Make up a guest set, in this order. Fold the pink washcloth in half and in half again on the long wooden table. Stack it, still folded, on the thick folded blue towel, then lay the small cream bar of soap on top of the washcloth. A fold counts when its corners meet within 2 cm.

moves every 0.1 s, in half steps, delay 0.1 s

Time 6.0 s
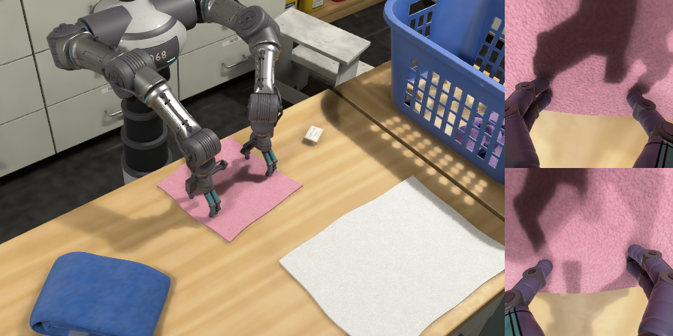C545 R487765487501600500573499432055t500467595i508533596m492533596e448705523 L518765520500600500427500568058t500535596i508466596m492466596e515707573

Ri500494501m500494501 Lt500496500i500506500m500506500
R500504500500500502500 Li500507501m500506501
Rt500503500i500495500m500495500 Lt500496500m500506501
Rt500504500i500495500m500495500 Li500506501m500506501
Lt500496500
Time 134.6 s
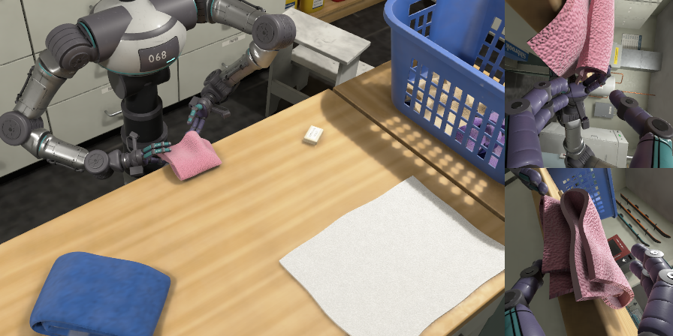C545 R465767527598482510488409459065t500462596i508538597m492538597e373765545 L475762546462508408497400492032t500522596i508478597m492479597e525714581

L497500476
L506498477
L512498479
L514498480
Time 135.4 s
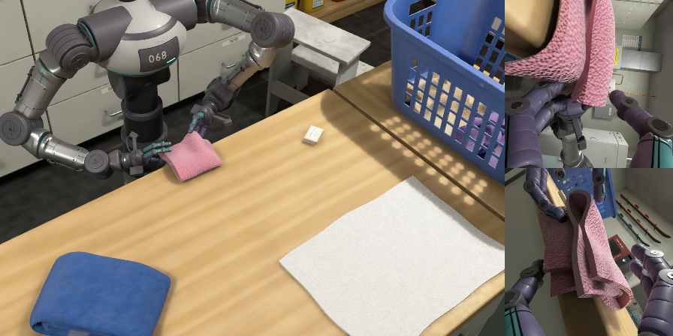C545 R465767528598482510488409459065t500462596i508538597m492538597e373765545 L478762538462509408497400492032t500522596i508478597m492479597e524712581

L500500500
Lt500498500i500502500m500502500
Lt500495500i500505500m500505500
hold
Lt500495500i500505500m500505500
Lt500495500i500505500m500505500
Lt500495500i500505500m500505500
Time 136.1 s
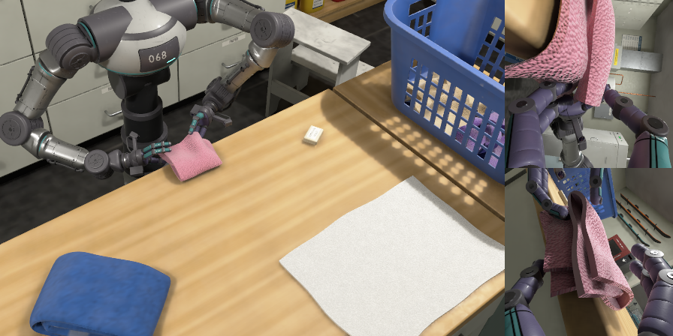C545 R465767528598482510488409459065t500462596i508538597m492538597e373765545 L478762538462509408497400492021t500516596i508483597m492484597e524712581

Lt500495500i500505500m500505500
Lt500495500i500505500m500505500
Lt500495500i500505500m500505500
Lt500495500i500505500m500505500
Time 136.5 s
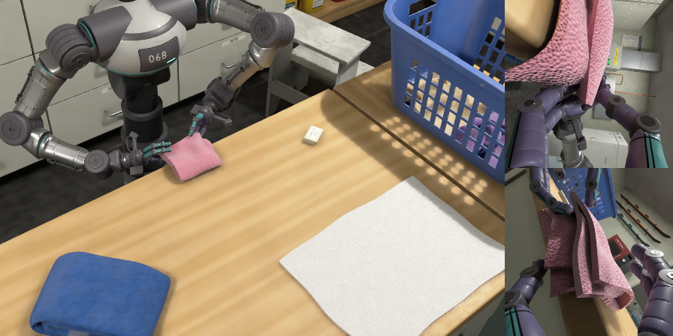C545 R465767528598482510488409459065t500462596i508538597m492538597e373765545 L478762538462509408497400492009t500510596i508490597m492490597e524712581

Lt500495500i500505500m500506500
Lt500494500i500506500m500506500
Lt500493499i500507499m500507499
Lt500497499i500508499m500509499
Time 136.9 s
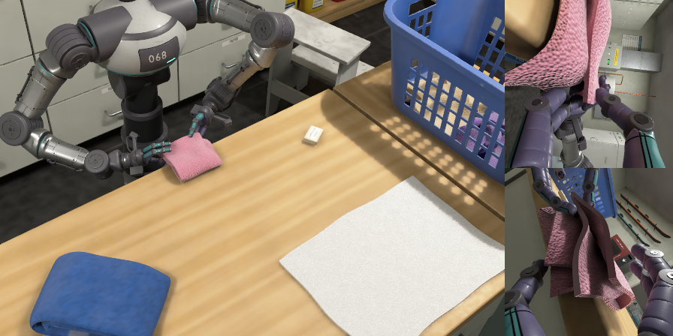C545 R465767528598482510488409459065t500462596i508538597m492538597e373765545 L478762538462509408497400492006t500509598i508492598m492492599e524712581

Lt500497498i500509498m500510498
Li500509498m500510498
Lt500491497i500505498m500507497
Lt500486495i500508496m500509495
Lt500482492i500511494m500512493
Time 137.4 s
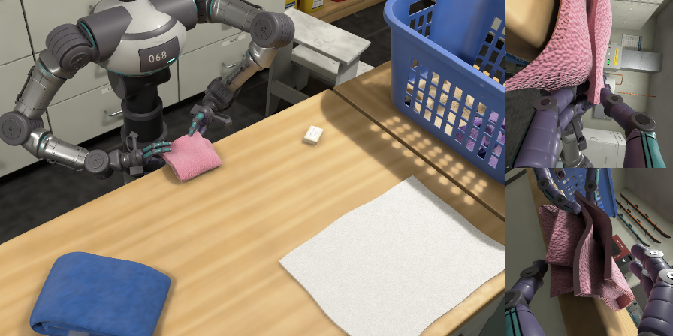C545 R465767528598482510488409459065t500462596i508538597m492538597e373765545 L478762538462509408497400492004t500510598i508495598m492495599e524712581

Lt500482492i500512494m500514493
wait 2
L500490502
L498484502
L498482504
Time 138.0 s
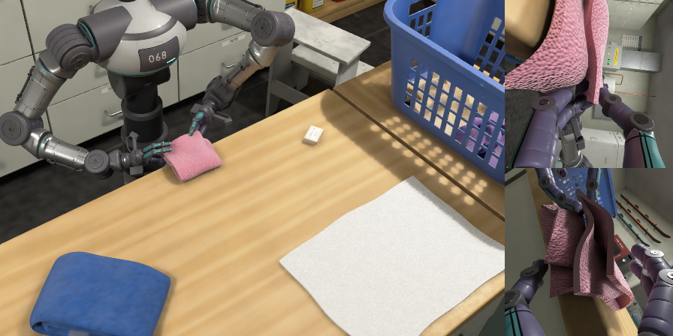C545 R465767528598482510488409459065t500462596i508538597m492538597e373765545 L477760539462509408497400492004t500510598i508495598m492494599e524710582

L501486506
L503492508
L507496509
L509496509
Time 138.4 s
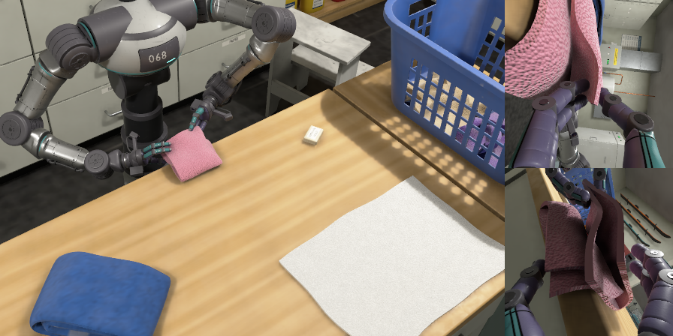C545 R465767527598482510488409459065t500462596i508538597m492538597e373765545 L478758540462509408497400492004t500510598i508495598m492494599e525709583

L509498509
hold
L502500504
hold
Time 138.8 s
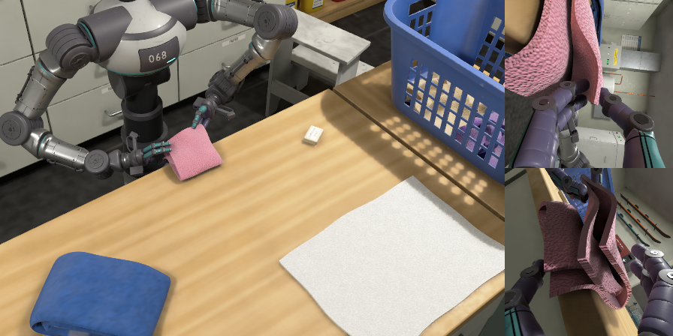C545 R465767527598482510488409459065t500462596i508538597m492538597e373765545 L479758541462509408497400492004t500510598i508495598m492495599e526708584

hold
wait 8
R502498502489502505500
R504496504477504511500
R505496506471504513500
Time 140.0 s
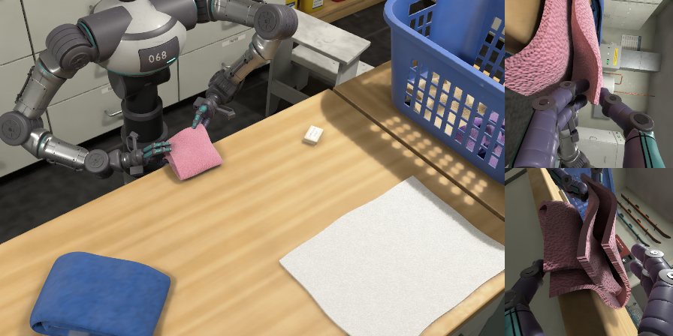C545 R466767528598485510490407465065t500462596i508538597m492538597e372764543 L479758541462509408497400492004t500510598i508495598m492495599e526708584

R503496506469502513500
R503496506469500515500
R505496508471500515500e494484481
R505496508471500513500e500498498
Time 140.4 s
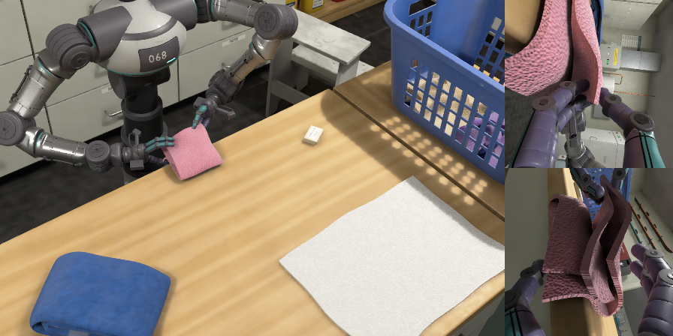C545 R466766529599498511500401486065t500462596i508538597m492538597e370760538 L479758541462509408497400492004t500510598i508495598m492495599e526708584

R503496506473500513500e500502504
R502498502483500508500
hold
hold
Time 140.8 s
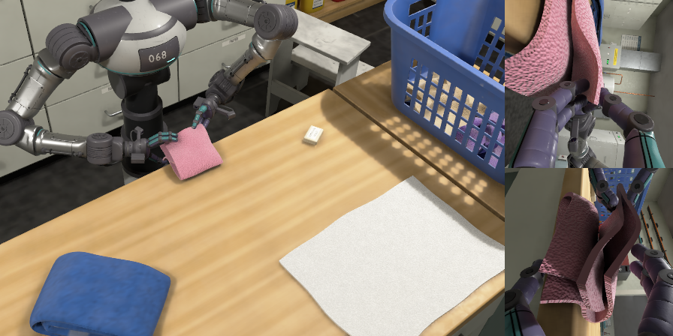C545 R467765530599506510506400501065t500462596i508538597m492538597e370760538 L479758541462509408497400492004t500510598i508495598m492495599e526708584

hold
Rt500505500i500498500m500497500
Rt500506500i500496500m500496500
Rm500496500
Ri500496500m500496500
Ri500496500m500496500
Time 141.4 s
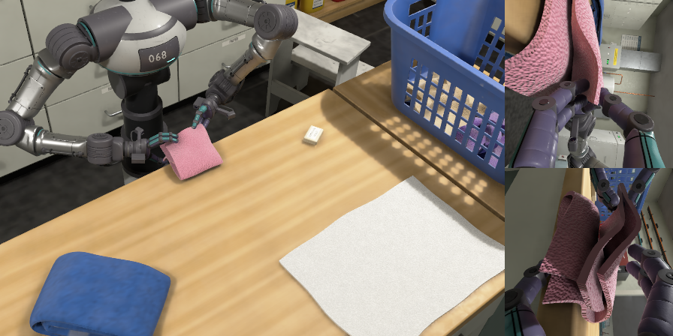C545 R467766530599506510506400501055t500467596i508533597m492533597e370760538 L479758541462509408497400492004t500510598i508495598m492495599e526708584

Rt500501500i500496500m500496500
Rt500502500i500496500m500495500
Rt500503500i500496500m500495500
Rt500503500i500496500m500495500
Rt500503500i500496500m500495500
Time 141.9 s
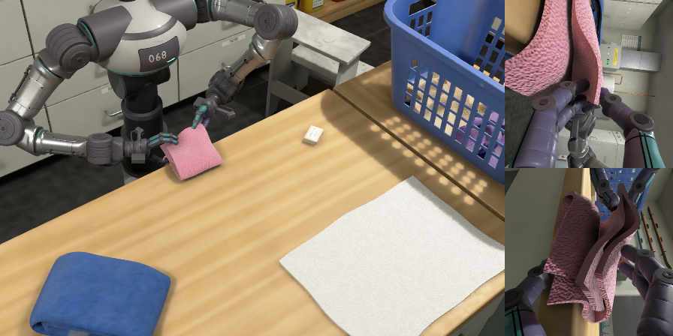C545 R467766530599506510506400501048t500469596i508529597m492527597e370760538 L479758541462509408497400492004t500510598i508495598m492495599e526708584

Rt500503500i500495500m500495500
Rt500503500i500495500m500495500
Rt500504500i500495500m500495500
Rt500505500i500495500m500495500
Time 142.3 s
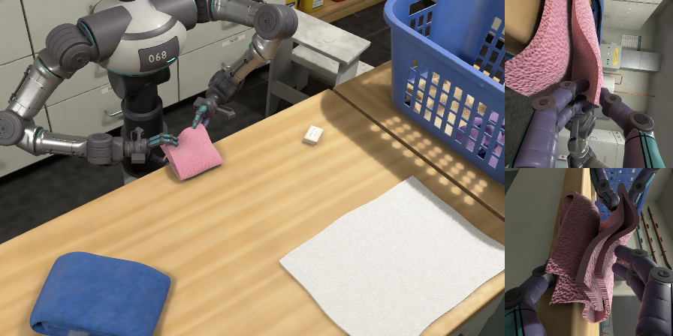C545 R467766530599506510506400501038t500473596i508523597m492521597e370760538 L479758541462509408497400492004t500510598i508495598m492494599e526708584

Rt500505500i500494500m500494500
Rt500505500i500494500m500494500
Rt500505500i500494500m500494500
Rt500505500i500494500m500494500
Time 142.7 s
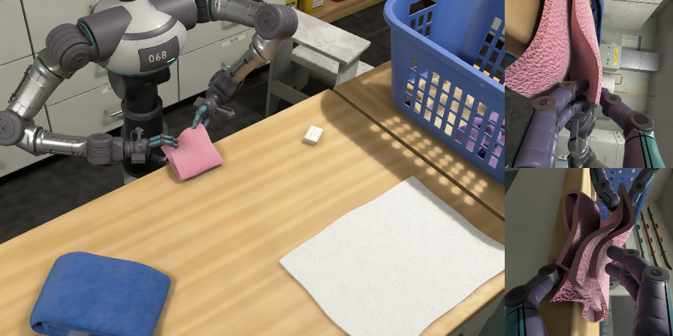C545 R467766530599506510506400501026t500479596i508517597m492515597e370760538 L479758541462509408497400492004t500510598i508495598m492494599e526708584

Rt500506500i500494500m500494500
Rt500506499i500493499m500493499
Rt500506500i500493499m500493499
Rt500506500i500493499m500493499
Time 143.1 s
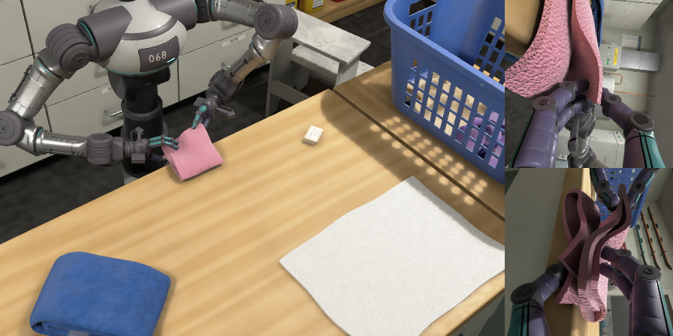C545 R467766530599506510506400501017t500484596i508512597m492511597e370760538 L479758541462509408497400492004t500510598i508495598m492494599e526708584

Ri500493499m500493499
Rt500507499i500493499m500492499
Rt500504499i500492499m500491499
Rt500502499i500491498m500490498
Ri500490498m500495498
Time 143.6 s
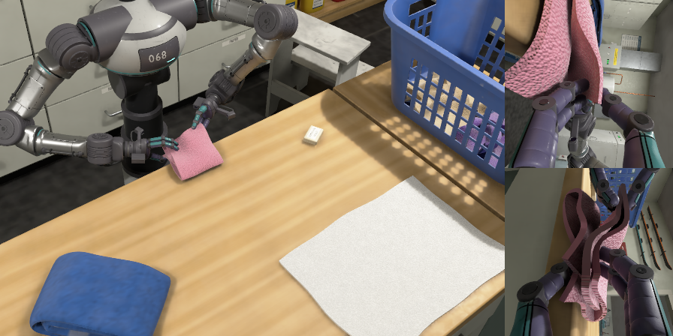C545 R467766530599506510506400501013t500485597i508510599m492508599e370760538 L479758541462509408497400492004t500510598i508495598m492494599e526708584

Ri500490498
Ri500490498
Rt500507498i500492497m500492497
Rt500514495i500488494m500487495
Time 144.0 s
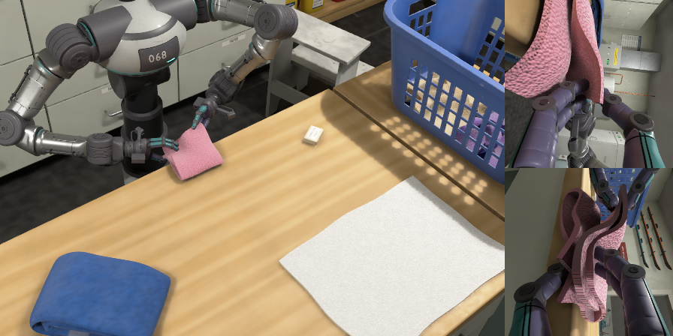C545 R467765530599506510506400501010t500485597i508506599m492506598e370760538 L479758541462509408497400492005t500511598i508495598m492494599e526708584

Rt500520491i500484491m500483492
Rt500520490i500482490m500482491
Rt500519491
Rm500483491
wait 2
L500500500t500484493i500510495m500512494
Lt500493496i500501497m500503497
L500500500t500504498i500492499m500492498
Ri500483491 L502502502t500508498i500489499m500489498
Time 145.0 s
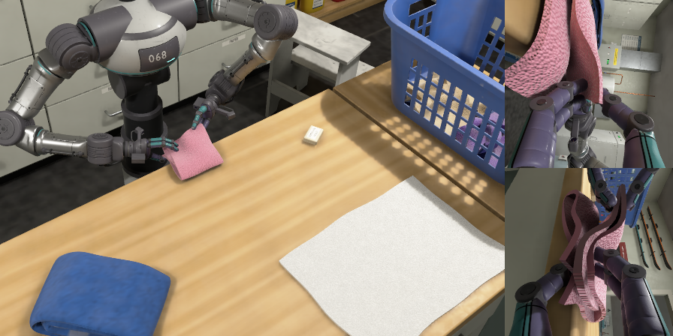C545 R467765530599506510506400501009t500486596i508506598m492506598e371760538 L479759541462509408497400492010t500512597i508490597m492490597e526708584

L509504511t500509499i500489499m500489499
L518506520t500506500i500494500m500493500
L523504524t500502500m500498500
L525500523
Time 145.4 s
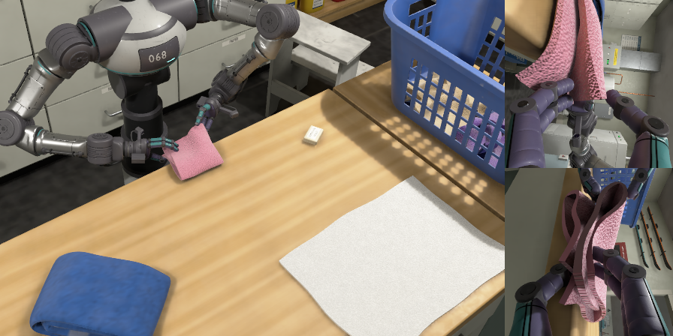C545 R467766530599506510506400502009t500486596i508506598m492506598e370760538 L483760545462509408497400492025t500519596i508483597m492482597e528709587

L527496525502500498500t500499500e508482519
L527494525504500498500e506478521
L518496516
L507498505
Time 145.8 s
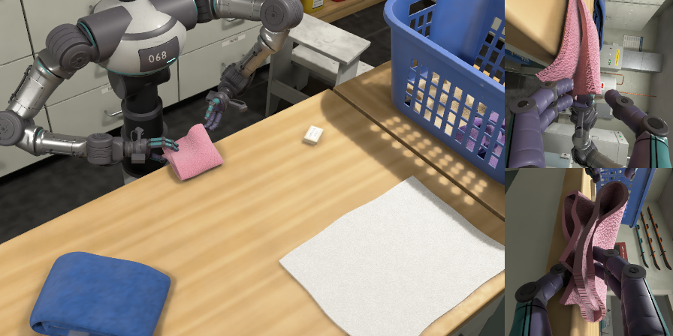C545 R467766530599506510506400502009t500486596i508506598m492506598e370760538 L488759550463510408496401490024t500518596i508482597m492483597e530705591

hold
hold
R496482496502502502500e496494498 L519486504508500497500t500502500i500499500m500499500
R493464493e493488493 L539472508517500494500t500505500i500495500m500495500
R493460493500504500500e493484491 L551464509521500492500t500508500i500492500m500492500
